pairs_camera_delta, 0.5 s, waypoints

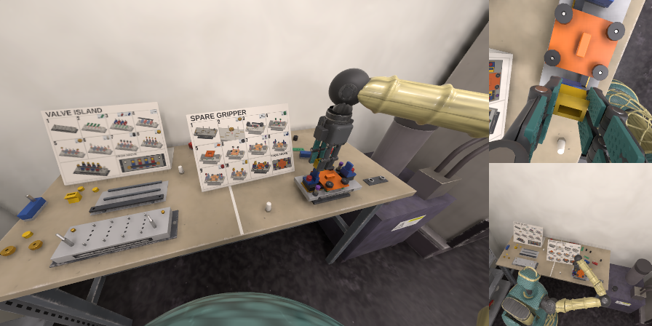R 257 -5 549, 0 78 62, 26 60 -76, 32. Base. Camera 502, 0 -78 -63

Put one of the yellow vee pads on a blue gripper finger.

position x=+1 y=+22 z=+18 rotation rx=+0.5 ry=+0.3 rz=-0.3 grip=-10 | base forward=+0 left=+0 turn_left=+0.0
